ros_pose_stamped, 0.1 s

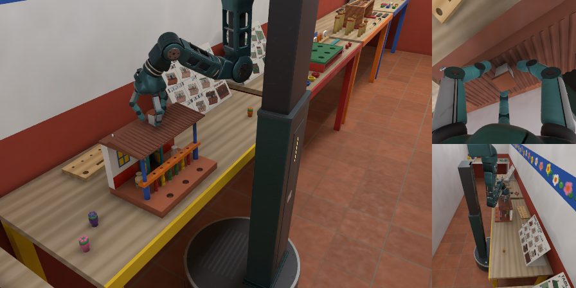R 252 218 245, 1 -1 -100, -91 -42 -1, 55, tips 0 -36 152, 31 18 152, -32 18 152. Base. Camera -396 1035 774, 39 -76 -53, -89 -46 0
pose: {position: {x: 0.2523, y: 0.2176, z: 0.2449}, orientation: {x: 0.843, y: -0.537, z: 0.007, w: 0.001}}
gripper: {position: 0.0552}
thumb: {thumb_x: 0.0000, thumb_y: -0.0358, thumb_z: 0.1523}
index: {index_x: 0.0308, index_y: 0.0178, index_z: 0.1523}
middle: {middle_x: -0.0316, middle_y: 0.0182, middle_z: 0.1523}
base: {forward: 0.0000, left: 0.0000, turn_left: 0.000}

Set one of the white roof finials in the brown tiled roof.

pose: {position: {x: 0.2523, y: 0.2176, z: 0.2474}, orientation: {x: 0.843, y: -0.537, z: 0.007, w: 0.001}}
gripper: {position: 0.0557}
thumb: {thumb_x: 0.0000, thumb_y: -0.0365, thumb_z: 0.1523}
index: {index_x: 0.0312, index_y: 0.0178, index_z: 0.1523}
middle: {middle_x: -0.0322, middle_y: 0.0188, middle_z: 0.1521}
base: {forward: -0.0001, left: 0.0000, turn_left: 0.000}
